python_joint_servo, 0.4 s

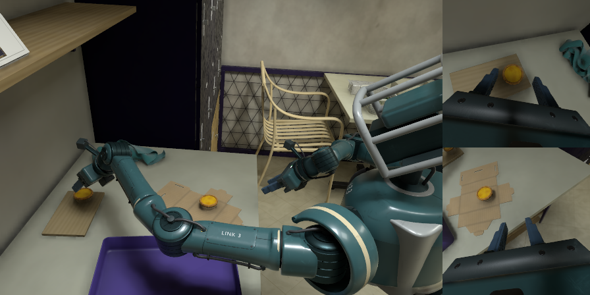R joints 77 18 -75 130 -138 99 75, 397 34 83, 65 29 -70, 42 -91 0, 38. L joints 84 45 -69 50 -123 60 27, 714 491 87, 65 24 -72, 35 -94 0, 73. Torso joints 252. Base. Camera -232 721 735, 69 -53 -49, -59 -80 4
right.servo_j([1.346, 0.306, -1.304, 2.273, -2.416, 1.726, 1.314])
right.gripper.move(0.038)
left.servo_j([1.467, 0.785, -1.199, 0.869, -2.144, 1.047, 0.469])
left.gripper.move(0.073)
torso.move(0.252)
base.move(0.000, 0.000, 0.000)

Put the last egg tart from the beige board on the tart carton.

right.servo_j([1.346, 0.307, -1.304, 2.273, -2.415, 1.725, 1.313])
left.servo_j([1.480, 0.750, -1.202, 0.792, -2.161, 1.029, 0.466])
